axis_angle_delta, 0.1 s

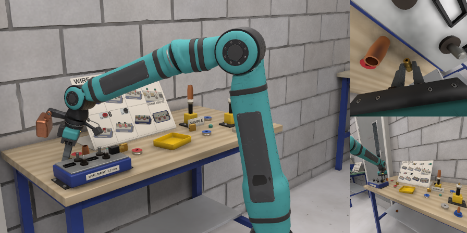R 557 479 35, 15 28 -95, -92 38 -3, 19. Camera -772 704 517, 87 -42 -26, -44 -90 -3

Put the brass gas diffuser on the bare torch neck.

position: 0.4 -1.5 5.9; rotation: -0.83 -0.39 0.40 7.6; gripper: 0.0
